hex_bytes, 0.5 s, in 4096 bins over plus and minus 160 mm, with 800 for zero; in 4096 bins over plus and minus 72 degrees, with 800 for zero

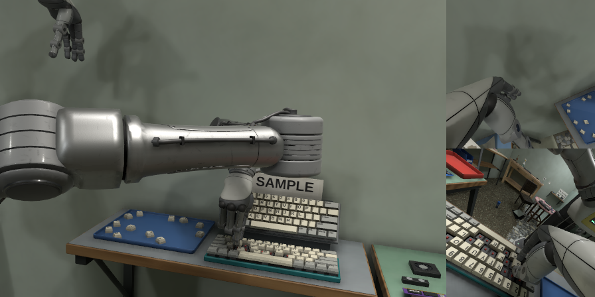R 56 362 889, 0 100 -1, -28 -1 -96, 4, tips 16 35 134, 17 63 136, 7 47 76, -11 44 67. L -375 -34 1003, 0 100 0, -5 0 -100, 104, tips 9 10 133, 25 -112 135, 6 -113 135, -11 -113 131. Base. Camera 407, 1 17 99, 100 -6 0

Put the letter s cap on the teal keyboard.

7FC805806800800800EF27FE7C680B80083E80B800800800800800800800800800800800800000800800800800800800800800800800800800800800800
